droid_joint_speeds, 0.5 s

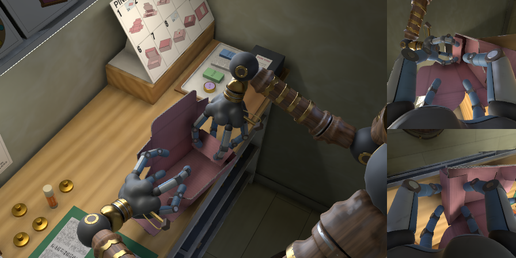R joints -61 4 54 111 16 -107 -23, 547 -69 855, 6 33 -94, 80 54 24, 74, tips 0 -45 177, 50 1 178, 1 49 178, -43 0 177. L joints 65 42 -96 74 127 -79 -57, 576 125 914, -17 -97 -17, -70 24 -68, 87, tips 0 51 177, 56 0 179, 0 -56 179, -60 0 178. Torso joints 459. Base. Camera 171 737 1983, 32 -56 -77, -85 -53 4

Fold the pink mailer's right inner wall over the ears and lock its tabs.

[0.00, 0.10, -0.10, -0.06, -0.37, -0.10, -0.02, 0.70, 0.000, 0.004, -0.001, -0.004, 0.000, -0.001, 0.000, -0.003, 0.000, 0.005, 0.000, 0.000, -0.01, 0.00, 0.00, 0.00, 0.00, 0.00, 0.00, 0.52, 0.000, 0.000, 0.000, 0.000, 0.000, 0.000, 0.000, 0.000, 0.000, 0.000, 0.000, 0.000, -0.001, 0.000, 0.000, 0.000]
